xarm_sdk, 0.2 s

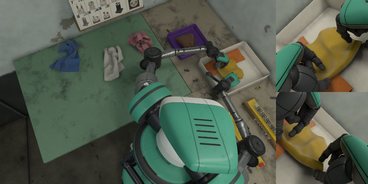R 602 110 850, 34 1 -94, 94 3 34, 8, tips 15 31 124, 16 63 125, 6 44 74, -10 41 64, -22 40 58. L 620 208 854, -2 -10 -99, -89 46 -3, 9, tips 15 -30 124, 15 -64 125, 6 -43 74, -10 -41 64, -21 -40 58. Base. Camera -185 -25 2042, 23 31 -92, 80 -60 0
right.set_servo_cartesian([602.1, 110.4, 849.7, 160.1, -0.1, 92.1])
right.set_gripper_position(69)
right.move_thumb(14.9, 30.8, 124.4)
right.move_index(15.6, 63.4, 124.5)
right.move_middle(5.8, 43.8, 74.1)
right.move_ring(-9.8, 41.0, 63.5)
right.move_little(-21.7, 39.8, 58.3)
left.set_servo_cartesian([620.2, 208.2, 853.8, -178.1, -5.8, -117.4])
left.set_gripper_position(78)
left.move_thumb(14.8, -29.7, 124.0)
left.move_index(15.2, -63.7, 125.0)
left.move_middle(6.3, -43.3, 74.4)
left.move_ring(-9.8, -40.6, 64.1)
left.move_little(-21.4, -40.0, 57.7)
base.move(0.0, 0.0, 0.0)

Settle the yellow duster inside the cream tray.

right.set_servo_cartesian([594.8, 113.0, 855.0, 163.0, 0.2, 93.2])
right.set_gripper_position(85)
right.move_thumb(15.0, 29.5, 124.5)
right.move_index(15.4, 64.3, 124.4)
right.move_middle(5.7, 43.7, 74.0)
right.move_ring(-9.9, 41.2, 64.8)
right.move_little(-21.4, 39.9, 58.5)
left.set_servo_cartesian([612.3, 212.8, 856.4, -178.8, -6.7, -119.9])
left.set_gripper_position(82)
left.move_thumb(14.9, -29.3, 123.6)
left.move_index(14.4, -64.2, 124.6)
left.move_middle(6.2, -43.2, 73.5)
left.move_ring(-9.8, -40.6, 66.1)
left.move_little(-21.3, -40.1, 58.1)
base.move(-0.1, 0.0, 0.0)
